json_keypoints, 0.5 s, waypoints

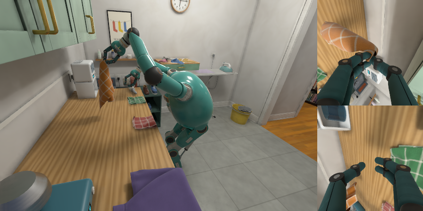R 507 -83 1030, 63 19 -76, -72 -22 -66, 21, tips 0 -20 145, 12 19 146, -12 19 146. L 581 209 1281, 76 -9 -64, 65 0 76, 0, tips 0 6 147, 12 -6 147, -12 -4 148. Base. Camera 300 1152 1433, -6 -89 -44, -100 5 3
{"right": {"points": [432.1, -105.6, 1120.4, 522.3, -78.1, 1043.4, 492.3, -87.1, 1016.2], "thumb": [0.0, -19.8, 145.2], "index": [11.5, 18.7, 146.0], "middle": [-11.5, 18.8, 146.1]}, "left": {"points": [489.2, 219.1, 1358.0, 587.0, 208.7, 1288.4, 574.1, 208.8, 1273.2], "thumb": [0.0, 5.9, 146.6], "index": [11.5, -6.3, 147.2], "middle": [-11.5, -4.4, 147.7]}, "base": [0.0, 0.0, 0.000]}

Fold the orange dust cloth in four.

{"right": {"points": [438.7, -95.9, 1116.6, 533.5, -48.1, 1056.7, 511.6, -64.6, 1024.1], "thumb": [0.0, -20.2, 144.8], "index": [11.5, 19.4, 146.2], "middle": [-11.5, 19.5, 146.3]}, "left": {"points": [489.2, 219.3, 1357.8, 587.0, 208.9, 1288.3, 574.1, 209.0, 1273.0], "thumb": [0.0, -16.7, 134.2], "index": [11.5, 10.9, 138.8], "middle": [-11.5, 13.9, 138.1]}, "base": [0.1, -0.2, 0.000]}
